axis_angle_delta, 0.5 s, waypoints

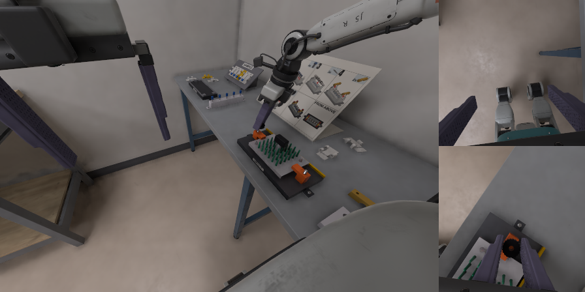R 495 -374 88, 19 9 -98, 43 -90 0, 31. L 371 31 248, 0 0 -100, 0 -100 0, 128. Base. Head -26 43. Camera 145 -36 404, 66 -32 -68, -44 -90 0

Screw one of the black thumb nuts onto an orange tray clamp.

right position: 0.0 0.0 0.6; rotation: -0.19 -0.08 0.98 43.8; gripper: 0.0
left position: 0.0 0.0 0.0
head: 0.2 0.0
